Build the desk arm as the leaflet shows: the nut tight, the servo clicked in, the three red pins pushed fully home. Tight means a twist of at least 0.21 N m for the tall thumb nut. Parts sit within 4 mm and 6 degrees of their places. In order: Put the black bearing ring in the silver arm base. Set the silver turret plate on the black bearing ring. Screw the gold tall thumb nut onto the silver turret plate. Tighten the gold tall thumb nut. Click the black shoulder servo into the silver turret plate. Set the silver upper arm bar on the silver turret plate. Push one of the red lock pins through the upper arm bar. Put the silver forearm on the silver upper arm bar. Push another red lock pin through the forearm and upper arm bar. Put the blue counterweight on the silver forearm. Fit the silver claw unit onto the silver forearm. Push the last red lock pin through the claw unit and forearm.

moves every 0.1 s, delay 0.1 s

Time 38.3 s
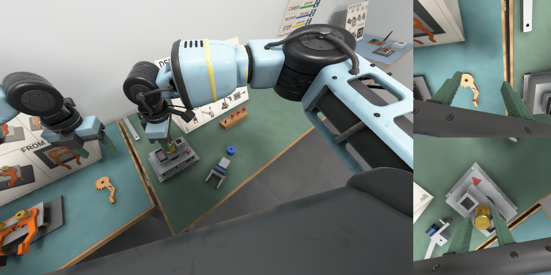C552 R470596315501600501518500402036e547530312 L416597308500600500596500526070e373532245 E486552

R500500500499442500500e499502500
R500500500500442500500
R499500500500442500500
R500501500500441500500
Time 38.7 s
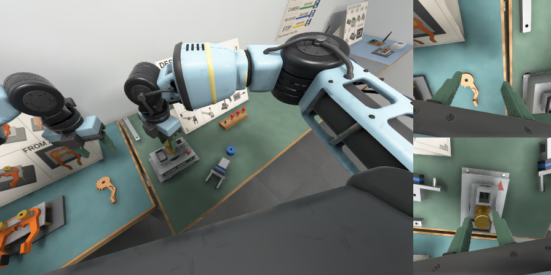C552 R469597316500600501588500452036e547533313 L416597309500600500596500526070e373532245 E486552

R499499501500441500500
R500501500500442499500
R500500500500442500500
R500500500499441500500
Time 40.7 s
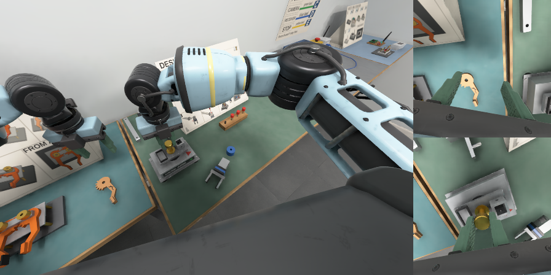C552 R469597315500600500595500532025e547535313 L416597308500600500596500526070e373532245 E486552

R500500500501559500500
R500500500501559500500
R500500500500559500500e500494499
R500500500500558500500
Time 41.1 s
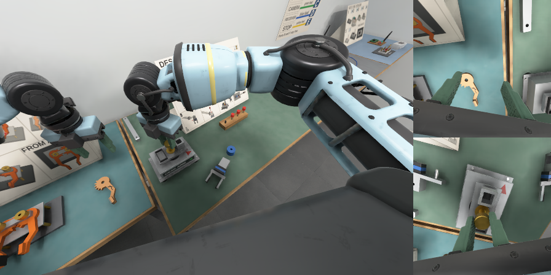C552 R470596315500600500584500446025e547533313 L416597308500600500596500526070e373532245 E486552

R500500500501558500500
R500500500501559500500
R500500500500559500500e498493499
R500500499500558500500
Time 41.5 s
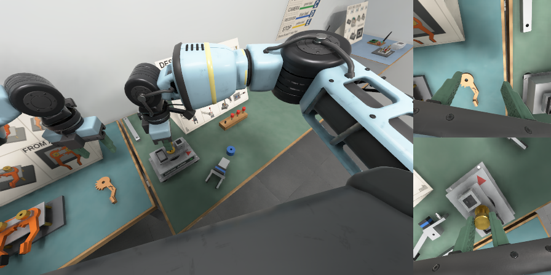C552 R470597315500600500512500401025e547531313 L416597308500600500596500526070e373532245 E486552

R500500499501558500500
R500500499500559500500
R499500499500559500500e497490498
R499500499500559499500
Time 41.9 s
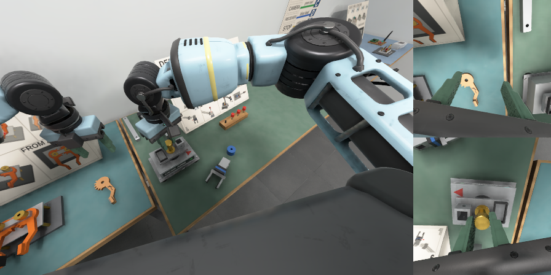C552 R470596315500600500430500428025e547528312 L416596308500600500596500526070e373531244 E486552

R499500499500559499500
R499500499500558499500
R499500499500558499500
R499500499500558499500
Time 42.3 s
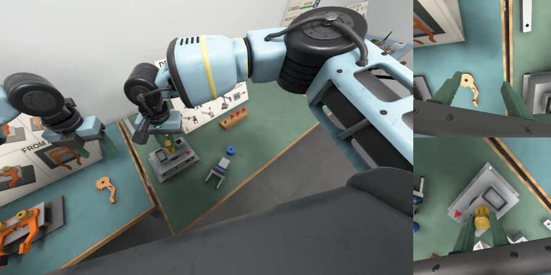C552 R469597315500600500400500509025e545524311 L416597308500600500596500526070e373532245 E486552

R499500499500559499500
R499500499500559499500e496487495
R499500499500554499500
R499500499500534500500
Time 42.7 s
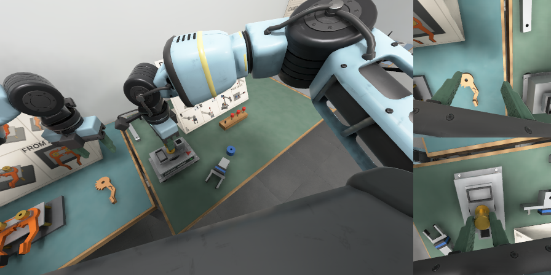C552 R469597315500600500444500583025e544520309 L416597308500600500596500526070e373532245 E486552

R499500499500512500500
hold
hold
R499500498500498500511
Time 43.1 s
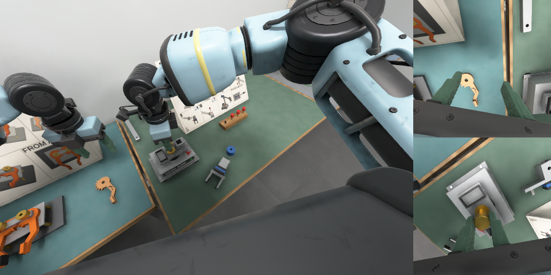C552 R469597316501600501472500596025e543519309 L416597308500600500596500526070e373532245 E486552

R499500498500494500500
R500500500500475500500
R501500501500454500500
R501500501500444500500
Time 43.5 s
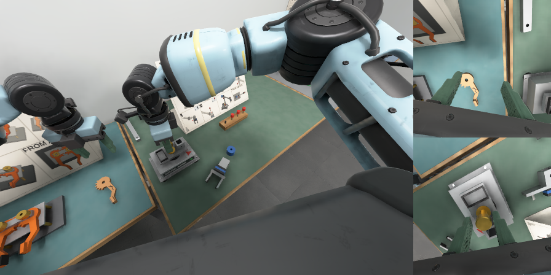C552 R469597315501600501456500590036e543520309 L416597308500600500596500526070e374532245 E486552

R500500500499442500500
R500500500499442500500
R500500500500442500500
R501500500500441500500
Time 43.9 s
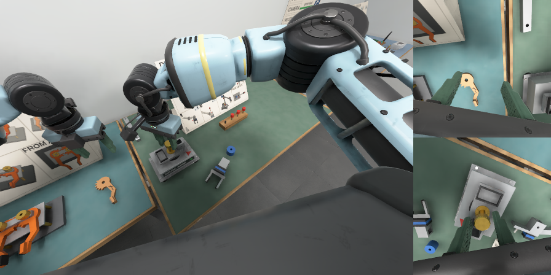C552 R469597315501600500403501525036e545525311 L416597308500600500596500526070e373532245 E486552

R501500501500441500500e502504502
R500500501500442501500
R500500501500442500500
R500500500500441500500
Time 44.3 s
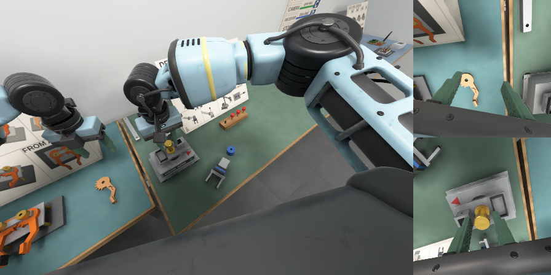C552 R470597315500600501420501441036e546527312 L416597308500600500596500526070e373532245 E486552

R500500500500441500500
R500500501499442500500
R500500501499442500500
R500500501500442500500e500502500
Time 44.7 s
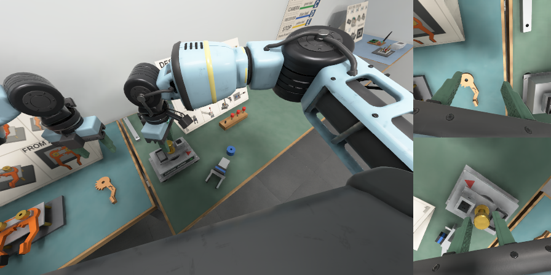C552 R470597315501600500496500400036e546531312 L416597308500600500596500526070e373532245 E486552

R500500500500441500500
R500501500500441500500
R500502500500442500500
R499499500500442500500
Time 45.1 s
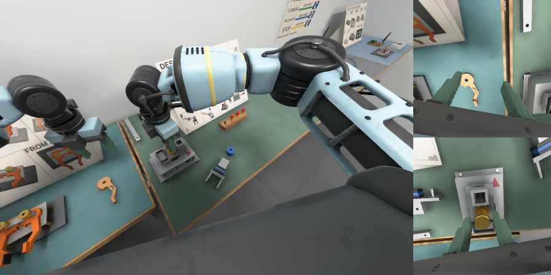C552 R469598316500600500567500426036e547534313 L415599309500600500596500526070e373533245 E486552

R499500500500441500500
R500500500500441500500
R500500500500442499500
R500500500500442499500
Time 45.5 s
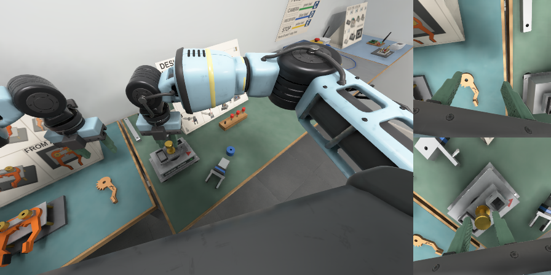C552 R469598316500600501599500517036e547536313 L415598309500600500596500526070e374532245 E486552

R500500500499441500500
R500500500499441500500
R500500500500446500500
R500500499500466500500
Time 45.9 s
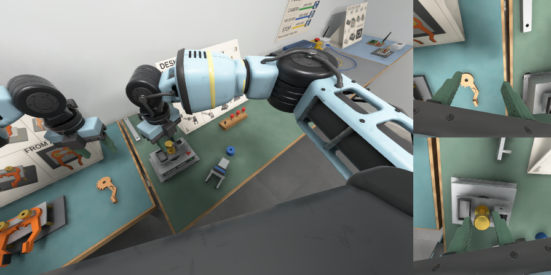C552 R469598316500600500549500587036e547538313 L415598309500600500596500526070e373532245 E486552

hold
R500500500
hold
R500500500500500500464
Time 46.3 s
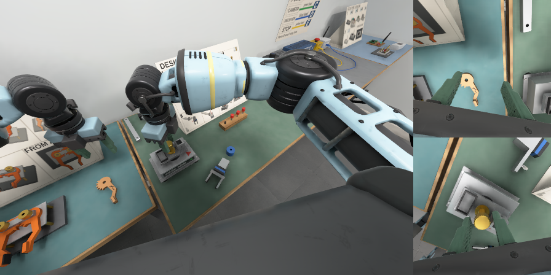C552 R469598316500600500521500598036e547539313 L415598309500600500596500526070e373532245 E486552

R500500500500502500500
R500500500500507500500
R500500500500525500500e498494500
R500500500501545500500
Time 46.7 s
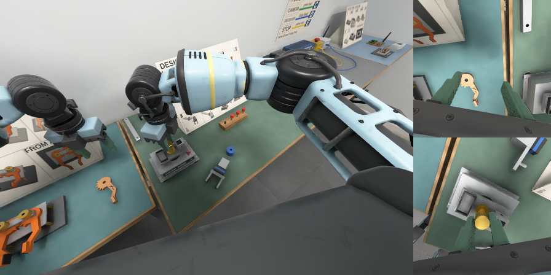C552 R469598316500600500530500595025e547538313 L415598309500600500596500526070e373532245 E486552

R500500500501555500500
R500500501500557500500
R500500500500558500500
R500500500500559500500
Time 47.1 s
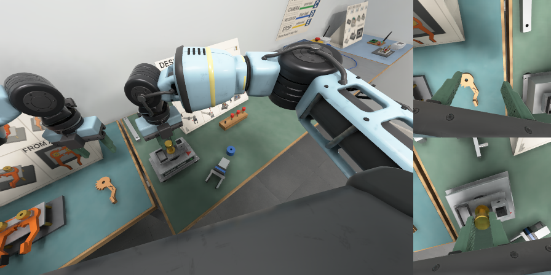C552 R469597315501600500591499542025e547536313 L416597308500600500596500526070e373532245 E486552

R500500500500559500500e499493499
R500500500501558500500
R500500500501558500500
R500500500500559500500
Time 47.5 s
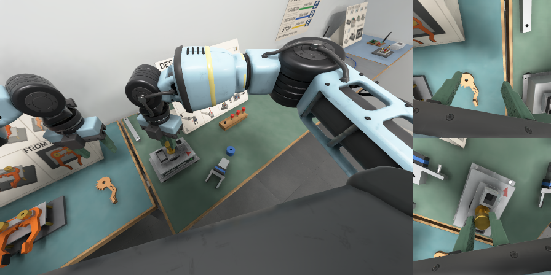C552 R469598316501600500590500457025e547534313 L415598309500600500596500526070e373532245 E486552

R500500500500559500500
R500500500500558500500
R500500500501559500500e499492499
R500500500501559500500
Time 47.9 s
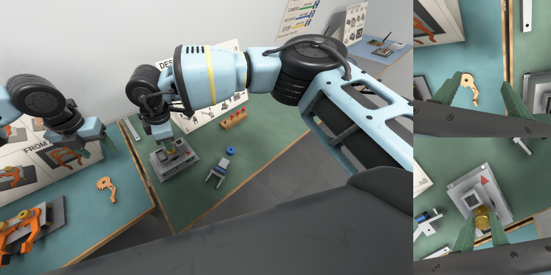C552 R470597316500600500523500403025e547533313 L415598309500600500596500526070e373532245 E486552

R500500499501558500500
R500500499501558500500
R500500499501559500500e497491498
R499500499500559500500
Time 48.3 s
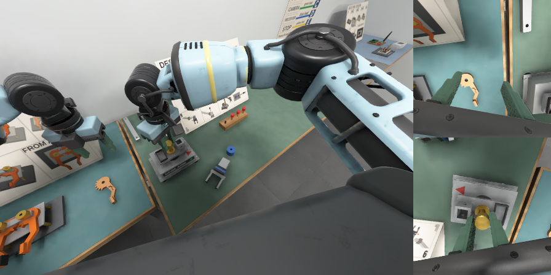C552 R470597315500600500448500415025e546530312 L416597308500600500596500526070e373532245 E486552

R499500499500558500500
R499500499500558500500
R499500499500559499500
R499500499500559499500e495489496
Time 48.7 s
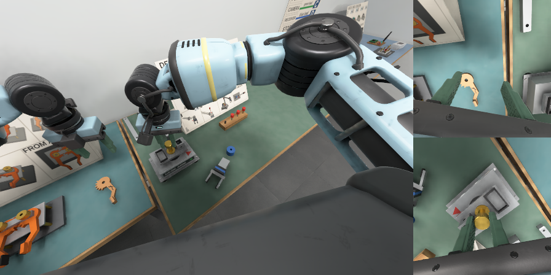C552 R469597315500600500400500498025e546527311 L415598308500600500596500526070e373532245 E486552

R499500499500558500500
R499501499500558499500
R499501499500559499500
R499501499500555500500
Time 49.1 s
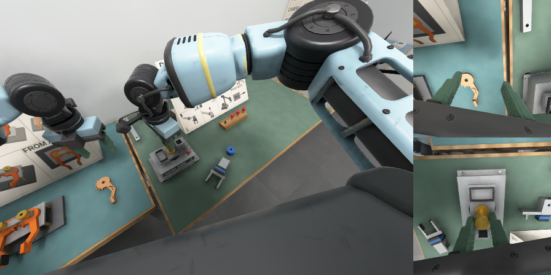C552 R469597315500600500435500576025e544522310 L415597308500600500596500526070e373532245 E486552

R499500499500534500500
hold
hold
R499500499500500500500
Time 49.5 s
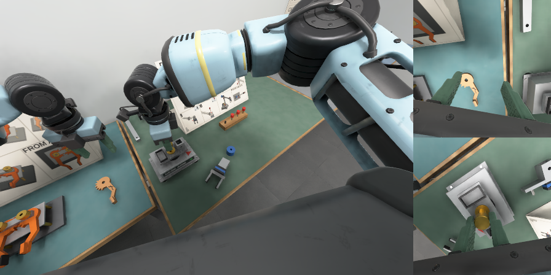C552 R469597316500600500472500596025e543520309 L416597308500600500596500526070e373532245 E486552

hold
hold
R499500499500498500511
R499500499500493500500
